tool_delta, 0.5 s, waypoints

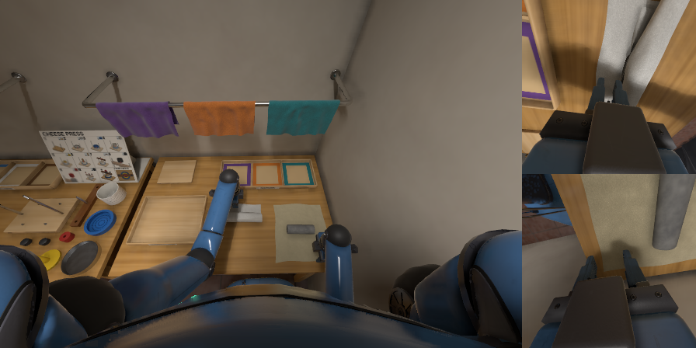R 243 790 172, 0 100 0, 0 0 100, 50. L -128 800 404, 0 100 0, 0 0 -100, 18. Base. Camera 857, 0 80 59, 100 0 0

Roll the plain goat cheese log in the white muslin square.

R500500500 L500539485 B500500500
